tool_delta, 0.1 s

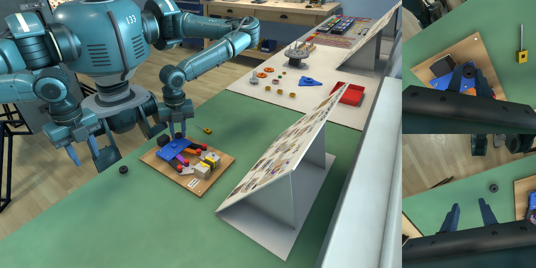R -320 415 451, 0 100 0, 68 0 74, 41. L -90 481 628, 0 100 0, 98 0 21, 26. Base. Camera 1352, -1 61 79, 100 2 0

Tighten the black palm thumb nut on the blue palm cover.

R500500500 L500500500501500556487 B500500500
